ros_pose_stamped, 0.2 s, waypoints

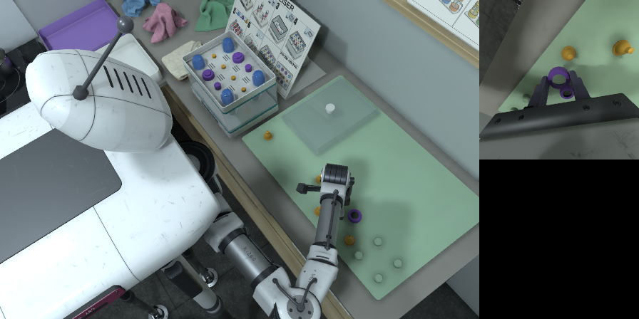R 547 -150 70, 1 -1 -100, 56 83 0, 41. Base. Camera 175 -487 1261, 19 47 -86, 83 -55 -12
pose: {position: {x: 0.5473, y: -0.1498, z: 0.0700}, orientation: {x: 0.291, y: 0.957, z: -0.001, w: 0.005}}
gripper: {position: 0.0405}
base: {forward: 0.0000, left: 0.0000, turn_left: 0.000}

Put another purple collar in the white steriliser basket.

pose: {position: {x: 0.5556, y: -0.1005, z: 0.0980}, orientation: {x: 0.290, y: 0.957, z: -0.001, w: 0.003}}
gripper: {position: 0.0306}
base: {forward: -0.0001, left: 0.0001, turn_left: 0.000}
